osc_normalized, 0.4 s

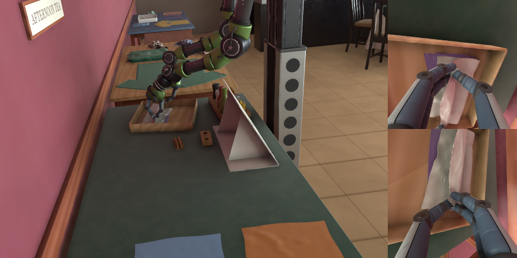R 462 -215 60, 54 34 -77, 82 1 58, 0, tips 0 -4 145, 12 5 147, -12 3 147. L 514 -17 63, 17 -3 -99, 97 -17 17, 0, tips 0 6 145, 12 -1 147, -12 -3 148. Base. Camera 469 1630 743, -8 -90 -42, -99 12 -7

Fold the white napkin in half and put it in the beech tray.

[-0.025, 0.005, -0.063, -0.011, 0.056, -0.037, 1.00, 0.000, 0.000, 0.000, 0.000, 0.000, 0.000, 0.000, 0.000, 0.000, -0.025, 0.002, -0.077, 0.004, 0.025, -0.007, 1.00, 0.000, 0.000, 0.000, 0.000, 0.000, 0.000, 0.000, 0.000, 0.000, 0.000, 0.000, 0.000]
